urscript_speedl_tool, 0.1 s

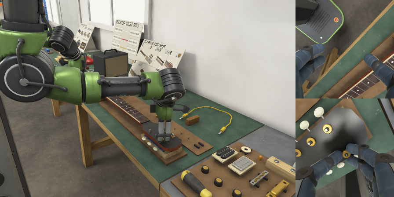R 60 431 617, 0 100 0, 8 0 -100, 6, tips 0 -12 145, 12 11 146, -12 11 147. L -293 355 871, 1 100 0, 34 0 94, 65, tips 0 42 145, 12 -41 147, -12 -41 147. Base. Camera 505, 1 42 91, 100 -2 0

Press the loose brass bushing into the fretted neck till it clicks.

speedl(in_tool([0.000, 0.000, 0.000, 0.00, 0.00, 0.00]), a=5) # right
rq_move(255) # right
set_thumb([0.000, 0.000, 0.000]) # right
set_index([0.000, 0.000, 0.000]) # right
set_middle([0.000, 0.000, 0.000]) # right
speedl(in_tool([0.000, 0.000, 0.000, 0.00, 0.00, 0.00]), a=5) # left
rq_move(121) # left
set_thumb([0.000, 0.000, 0.000]) # left
set_index([0.000, 0.000, 0.000]) # left
set_middle([0.000, 0.000, 0.000]) # left
set_base([0.000, 0.000, 0.00])
